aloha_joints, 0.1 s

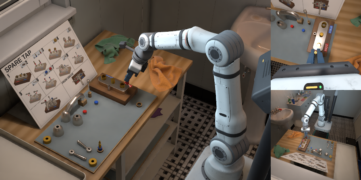R joints 16 10 111 20 42 -49, 572 -90 134, 38 13 -92, 34 -94 0, 8. Torso joints 296. Base. Camera -123 968 1215, 39 -63 -67, -84 -54 1
[0.271, 0.171, 1.930, 0.350, 0.729, -0.848, 0.08, 0.296, 0.000, 0.000, 0.000]

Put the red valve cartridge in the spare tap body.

[0.296, 0.225, 1.847, 0.406, 0.821, -1.063, 0.00, 0.296, 0.000, 0.000, 0.000]
